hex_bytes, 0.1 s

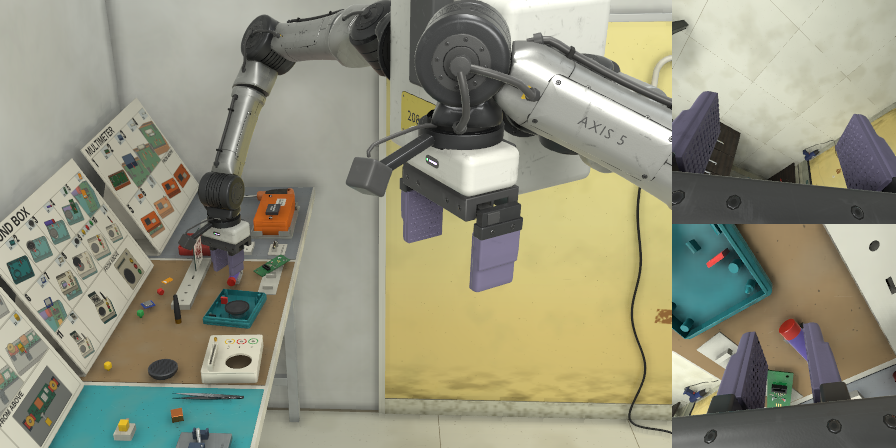R -249 790 1490, 0 100 0, -85 0 53, 32. L 98 316 619, 0 100 0, -46 0 89, 94. Base. Camera 847, -1 42 91, 100 2 0

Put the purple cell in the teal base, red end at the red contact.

7D98058097FF801696A87800800800800800800000800800800
